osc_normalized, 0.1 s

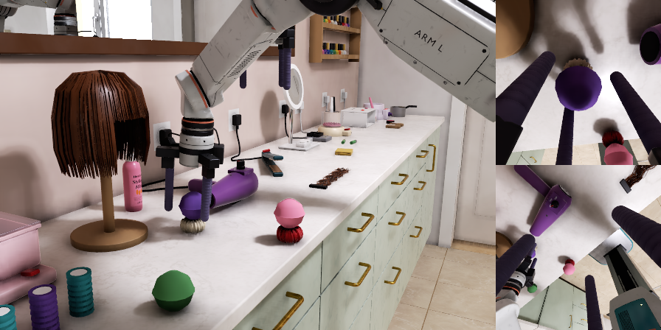R 681 -175 1152, 0 0 -100, 0 -100 0, 116. L 720 105 912, 9 0 -100, 0 -100 0, 85. Camera 181 869 1211, 46 -86 -22, -88 -47 0

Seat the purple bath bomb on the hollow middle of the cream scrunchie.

[0.000, 0.000, 0.000, 0.000, 0.000, 0.000, -1.00, -0.007, 0.001, 0.067, 0.000, 0.000, 0.000, -0.47]
